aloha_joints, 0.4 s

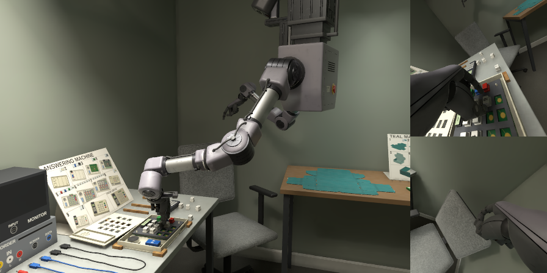R joints 34 28 98 28 -94 4, 592 -425 369, 0 0 -100, 100 0 0, 0, tips 33 78 94, 26 110 121, 5 40 64, -11 37 59, -27 36 54. L joints 5 43 67 91 -73 -87, 400 471 56, 4 -15 -99, -51 85 -15, 13, tips 15 -27 124, 22 -66 126, 5 -43 74, -11 -40 66, -27 -37 59. Torso joints 730. Base. Camera -374 1344 543, 55 -82 -14, -83 -56 -1
[0.088, 0.746, 1.163, 1.586, -1.271, -1.513, 0.14, 0.015, -0.027, 0.124, 0.022, -0.066, 0.126, 0.005, -0.043, 0.074, -0.011, -0.040, 0.066, -0.027, -0.037, 0.059, 0.592, 0.491, 1.719, 0.493, -1.646, 0.072, 0.00, 0.033, 0.078, 0.094, 0.026, 0.110, 0.121, 0.005, 0.040, 0.064, -0.011, 0.037, 0.059, -0.027, 0.036, 0.054, 0.730, 0.000, 0.000, 0.000]

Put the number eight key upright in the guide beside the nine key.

[0.069, 0.748, 1.210, 1.584, -1.253, -1.473, 0.14, 0.015, -0.026, 0.124, 0.022, -0.067, 0.126, 0.005, -0.043, 0.074, -0.011, -0.040, 0.066, -0.027, -0.037, 0.059, 0.591, 0.491, 1.719, 0.493, -1.646, 0.071, 0.00, 0.033, 0.078, 0.094, 0.027, 0.110, 0.121, 0.005, 0.040, 0.064, -0.011, 0.037, 0.059, -0.027, 0.036, 0.054, 0.730, 0.000, 0.000, 0.000]
